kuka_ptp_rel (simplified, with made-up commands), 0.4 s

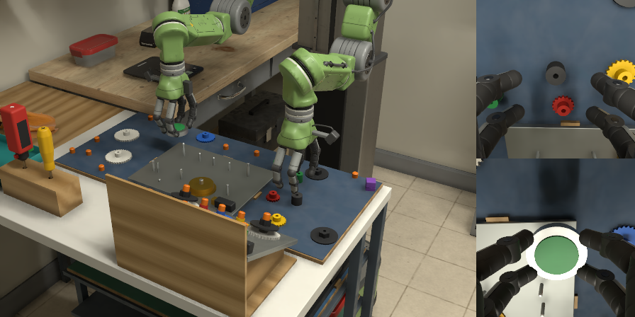R joints -12 -4 41 68 131 133 -44, 496 -110 86, -1 0 -100, -99 -12 1, 39, tips 19 -26 146, 18 29 146, -18 28 146, -18 -26 146. L joints 9 17 -3 96 124 143 -58, 503 262 80, 0 0 -100, 99 11 0, 62, tips 18 39 146, 18 -39 146, -18 -39 146, -18 39 146. Torso joints 847. Base. Camera 1470 883 793, -67 -54 -50, -63 78 -1

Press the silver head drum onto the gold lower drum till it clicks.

R: PTP_REL {A1 -5.17, A2 10.80, A3 -6.09, A4 -7.10, A5 2.68, A6 -4.09, A7 7.86}
R: GRIP(24.8)
L: GRIP(62.6)
